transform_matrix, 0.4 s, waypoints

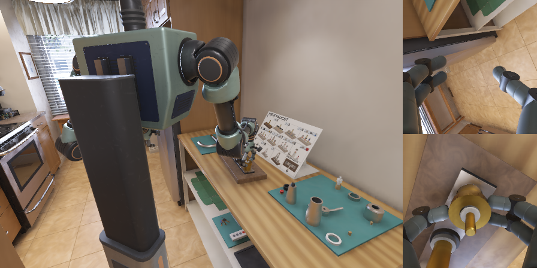R 517 -243 934, -1 0 -100, -93 37 1, 43, tips 0 -33 131, 12 28 131, -12 28 131. L 458 327 1030, 69 13 -72, -71 -8 -70, 60, tips 0 39 145, 12 -38 147, -12 -38 146. Base. Camera -434 -426 1498, 84 40 -37, 42 -91 -5
right matrix: -0.368 -0.930 -0.009 0.517 -0.930 0.368 -0.002 -0.243 0.005 0.007 -1.000 0.934; gripper: 0.043; thumb: 0.000 -0.033 0.131; index: 0.012 0.028 0.131; middle: -0.012 0.028 0.131
left matrix: 0.147 -0.712 0.687 0.458 -0.989 -0.082 0.126 0.327 -0.033 -0.697 -0.716 1.030; gripper: 0.060; thumb: 0.000 0.039 0.145; index: 0.012 -0.038 0.147; middle: -0.012 -0.038 0.146
base: 0.000 0.000 0.000

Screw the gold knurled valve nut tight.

right matrix: -0.758 -0.652 -0.002 0.517 -0.652 0.758 0.000 -0.244 0.001 0.001 -1.000 0.934; gripper: 0.025; thumb: 0.000 -0.026 0.128; index: 0.012 0.023 0.129; middle: -0.012 0.022 0.129
left matrix: 0.147 -0.712 0.687 0.458 -0.989 -0.082 0.126 0.328 -0.034 -0.697 -0.716 1.030
